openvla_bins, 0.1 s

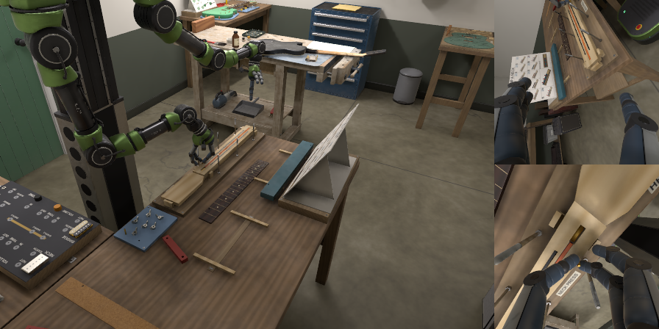R -189 -17 1520, -8 82 57, -98 6 -21, 7, tips 0 -5 143, 12 31 147, -12 9 144. L 43 -391 1856, 6 92 -40, -29 40 87, 126, tips 0 75 145, 12 -74 147, -12 -74 147. Base. Camera 1787, 2 -82 -57

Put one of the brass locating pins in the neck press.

128 128 128 128 128 128 0 128 128 128 128 128 128 128 128 128 128 128 128 128 128 128 255 128 128 128 128 128 128 128 128 128 128 128 128
